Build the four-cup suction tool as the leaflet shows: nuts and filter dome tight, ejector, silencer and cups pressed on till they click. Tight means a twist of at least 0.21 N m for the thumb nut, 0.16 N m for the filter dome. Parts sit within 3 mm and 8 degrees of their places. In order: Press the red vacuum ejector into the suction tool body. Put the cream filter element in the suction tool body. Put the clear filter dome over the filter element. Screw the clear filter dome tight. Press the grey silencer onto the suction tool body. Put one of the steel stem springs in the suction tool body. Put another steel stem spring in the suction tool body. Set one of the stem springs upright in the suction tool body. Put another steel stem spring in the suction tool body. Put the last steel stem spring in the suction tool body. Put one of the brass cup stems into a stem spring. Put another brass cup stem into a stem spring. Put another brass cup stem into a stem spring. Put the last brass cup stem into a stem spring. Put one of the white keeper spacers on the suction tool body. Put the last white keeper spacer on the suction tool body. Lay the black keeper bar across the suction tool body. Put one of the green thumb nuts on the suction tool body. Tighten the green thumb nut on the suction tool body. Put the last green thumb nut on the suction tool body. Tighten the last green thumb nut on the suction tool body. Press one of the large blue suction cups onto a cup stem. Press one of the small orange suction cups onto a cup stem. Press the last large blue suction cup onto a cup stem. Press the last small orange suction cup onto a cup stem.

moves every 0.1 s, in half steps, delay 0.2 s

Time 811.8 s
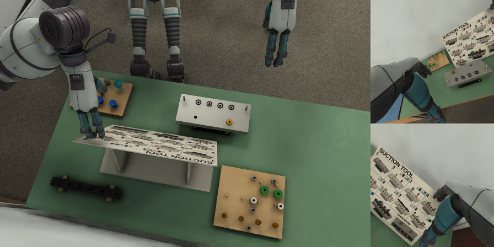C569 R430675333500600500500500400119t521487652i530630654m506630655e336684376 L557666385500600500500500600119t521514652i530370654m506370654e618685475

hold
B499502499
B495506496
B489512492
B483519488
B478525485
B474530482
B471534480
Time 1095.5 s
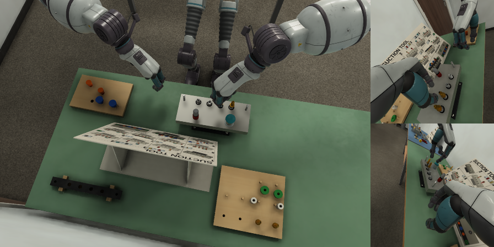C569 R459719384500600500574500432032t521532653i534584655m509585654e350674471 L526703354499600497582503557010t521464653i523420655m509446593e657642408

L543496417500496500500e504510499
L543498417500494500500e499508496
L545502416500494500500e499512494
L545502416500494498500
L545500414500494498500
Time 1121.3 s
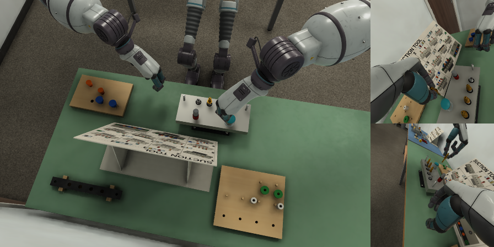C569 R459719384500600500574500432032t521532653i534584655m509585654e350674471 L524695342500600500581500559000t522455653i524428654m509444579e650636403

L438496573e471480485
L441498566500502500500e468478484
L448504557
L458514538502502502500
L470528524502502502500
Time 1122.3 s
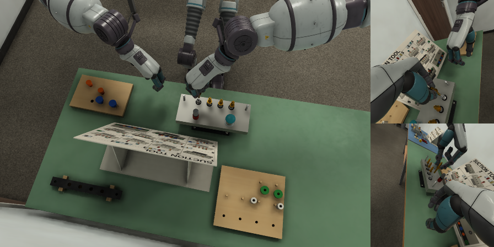C569 R459719384500600500574500432032t521532653i534584655m509585654e350675471 L503702362500600500582500557000t522455653i524428654m509444579e638630395

L502514500
hold
hold
hold
Lt503488496i501511497
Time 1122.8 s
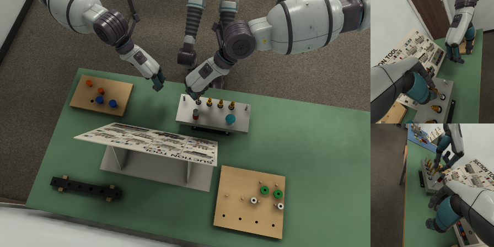C569 R459719384500600500574500432032t521532653i534584655m509585654e350675471 L503705362500600500582500557000t522455653i524428654m509444579e638631395

hold
L500500500
L500502500498500500500
L502504502
L503504504498500502500e508512500
L502504502
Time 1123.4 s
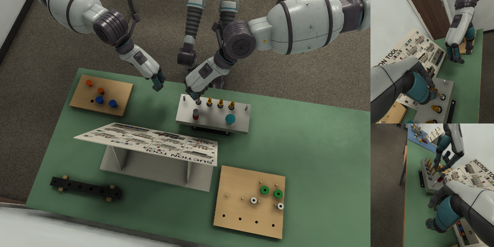C569 R459719384500600500574500432032t521532653i534584655m509585654e350675471 L503705362500600499583501556000t522454653i524428655m509444579e638631395

L502504502
L500506502
L498506500
L498508500
L500508500
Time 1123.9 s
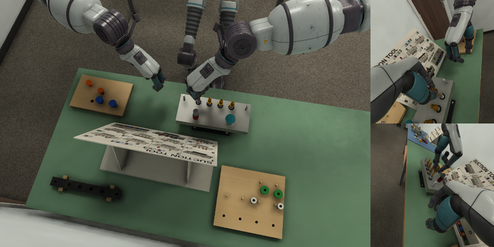C569 R459719384500600500574500432032t521532653i534584655m509585654e350674471 L504706363499600499582502557000t522454653i524428655m509444579e639632395

L502508500
L502506500
L500506500
L500508500
L500510500
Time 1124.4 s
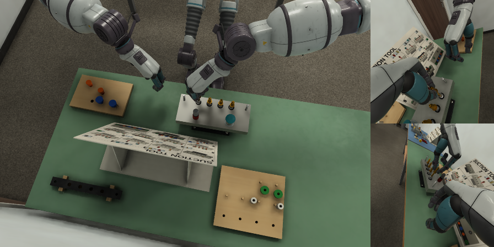C569 R459719384500600500574500432032t521532653i534584655m509585654e350674471 L504708363499600499582502557000t522454653i524428655m509444579e639633395

L500510500
L500508500
L500508500
L500506500
hold
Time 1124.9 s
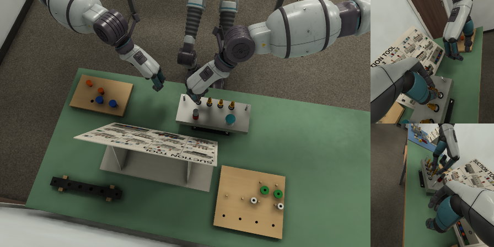C569 R459719384500600500574500432032t521532653i534584655m509585654e350674471 L504710363499600499583502556000t522454653i524428655m509444579e638634394

hold
hold
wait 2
L500500500498500502500
hold
L500500502
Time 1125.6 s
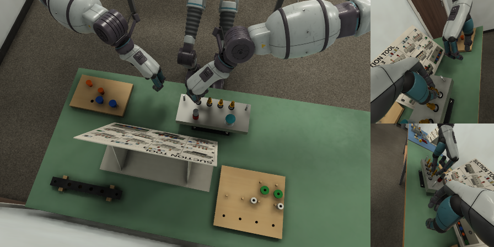C569 R459719384500600500574500432032t521532653i534584655m509585654e350674471 L504711363499600499582502556000t522454653i524428655m509444579e639634394

L500500502
Lt502490497i502512496
hold
L500500500498500502500
hold
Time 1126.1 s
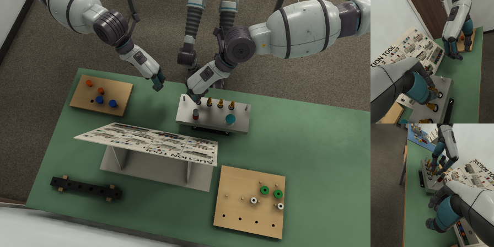C569 R459719384500600500574500432032t521532653i534584655m509585654e350674471 L504711363498600498582503557000t522454653i524428655m509444579e639634394

hold
hold
L500502500
hold
L502502500498500502500
